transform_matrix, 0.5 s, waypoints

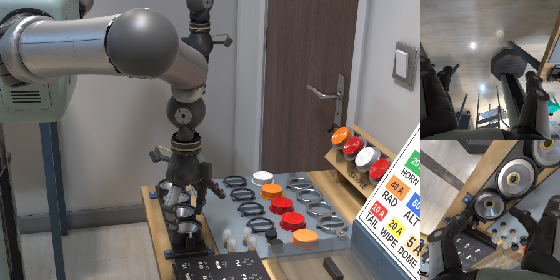R 370 -244 64, 0 0 -100, 63 78 0, 69, tips 0 -44 145, 23 99 133, 0 42 147, -23 103 129. L 447 318 194, 0 0 -100, 0 -100 0, 126, tips 0 76 145, 23 -100 131, 0 -74 147, -23 -100 131. Base. Camera 305 -1280 646, 10 92 -37, 99 -11 1
right matrix: -0.780 0.626 -0.004 0.370 0.626 0.780 0.003 -0.244 0.004 0.000 -1.000 0.064; gripper: 0.069; thumb: 0.000 -0.044 0.145; index: 0.023 0.099 0.133; middle: 0.000 0.042 0.147; ring: -0.023 0.103 0.129
left matrix: 1.000 0.000 -0.002 0.447 0.000 -1.000 0.001 0.318 -0.002 -0.001 -1.000 0.194; gripper: 0.126; thumb: 0.000 0.076 0.145; index: 0.023 -0.100 0.131; middle: 0.000 -0.074 0.147; ring: -0.023 -0.100 0.131
base: 0.000 0.000 0.000

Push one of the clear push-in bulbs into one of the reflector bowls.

right matrix: -0.780 0.626 -0.003 0.395 0.626 0.780 0.003 -0.251 0.004 0.000 -1.000 0.090; thumb: 0.000 -0.045 0.145; index: 0.023 0.102 0.129; middle: 0.000 0.043 0.147
left matrix: 1.000 0.000 -0.002 0.447 0.000 -1.000 -0.001 0.318 -0.002 0.001 -1.000 0.194; index: 0.023 -0.103 0.128; ring: -0.023 -0.103 0.128
